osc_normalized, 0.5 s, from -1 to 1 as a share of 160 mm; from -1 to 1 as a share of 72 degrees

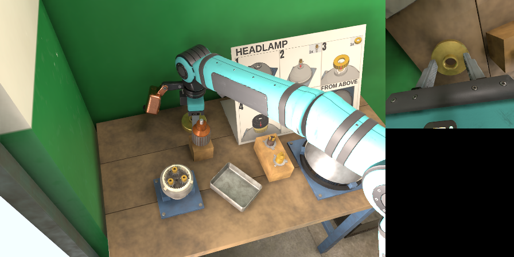R 861 5 31, 0 0 -100, -82 58 0, 56. Camera 368 414 813, 47 -38 -80, -64 -77 -1

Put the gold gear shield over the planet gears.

[0.004, 0.003, -0.001, -0.003, -0.001, 0.000, 1.00]
